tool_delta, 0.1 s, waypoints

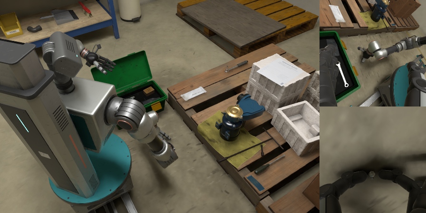R -100 1399 1018, 2 100 0, 97 -2 -24, 18, tips 0 -19 129, 23 103 129, 0 17 131, -23 103 129. L -347 911 1187, 80 51 -32, -8 -43 -90, 126, tips 0 76 145, 23 -74 147, 0 -74 147, -23 -74 147. Base. Camera 1399, -3 72 69, 100 4 0

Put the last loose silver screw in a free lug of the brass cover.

R499500502500500500487t500504500i500499500m500492500r500499501 L499500500 B500500500
